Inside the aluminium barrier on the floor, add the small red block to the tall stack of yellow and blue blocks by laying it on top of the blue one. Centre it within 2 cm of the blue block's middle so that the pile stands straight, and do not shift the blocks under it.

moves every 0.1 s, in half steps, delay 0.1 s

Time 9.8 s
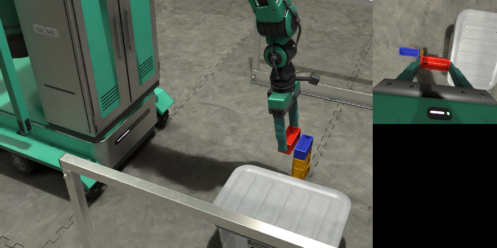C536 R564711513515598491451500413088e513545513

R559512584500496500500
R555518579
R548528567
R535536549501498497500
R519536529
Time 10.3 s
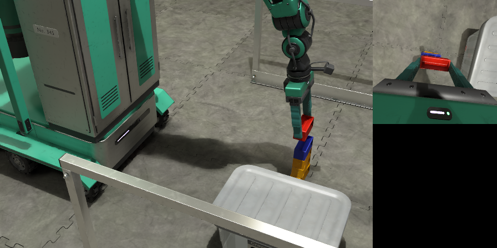C536 R577716531515599492452500412088e517554529

R506526510
R499516503
R498508501
R498502501
hold
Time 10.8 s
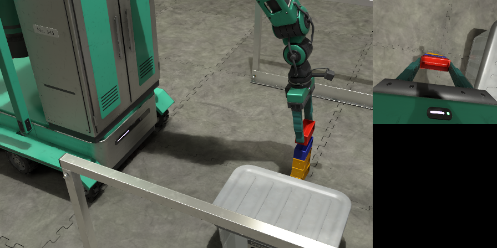C536 R579723533516598492453500412088e515563534

hold
hold
R497498499
R497502499
R497508499
R497508499
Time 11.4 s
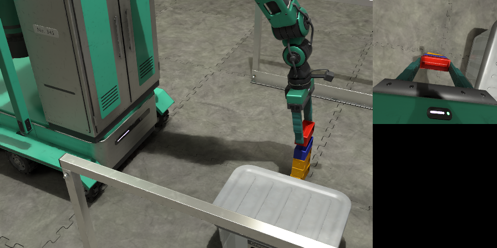C536 R579724533516598492453500412088e515565535

R499506498
R499506498
R497508499
R497508499
R498508501
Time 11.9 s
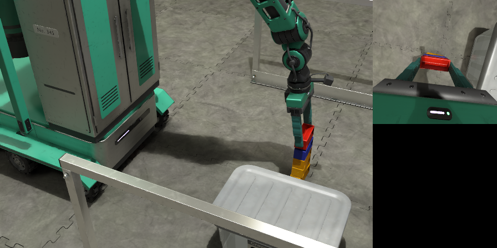C536 R579727533516598492453500412088e514567535

R498508501
R497508499
R496496500
hold
hold
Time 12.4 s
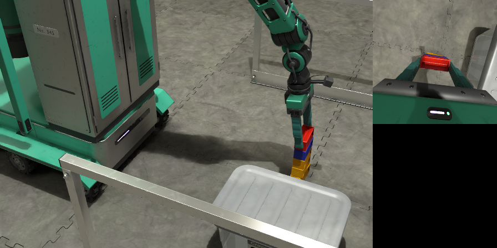C536 R579728533516598492453500412088e514569536

hold
hold
R498496501
R498496501500500500540
hold
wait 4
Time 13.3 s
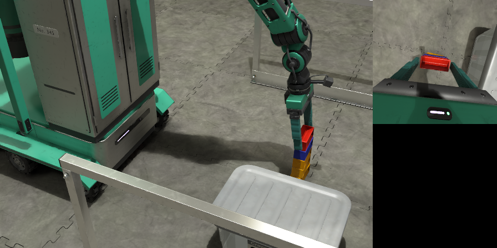C536 R579728533516598492453500412128e514569536

R497492499
R496478500
R493460504
R490438506
R486422508
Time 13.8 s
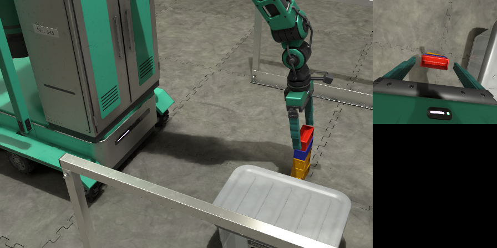C536 R578722533516598492453500412128e516559533

R486416508
R486422508
R490444506
R493462504
R497476502
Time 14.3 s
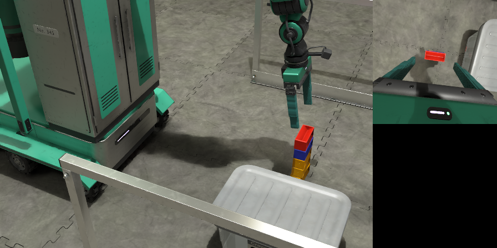C536 R575704535516598492453500412128e519541528

R497488502
hold
R497496499
hold
hold
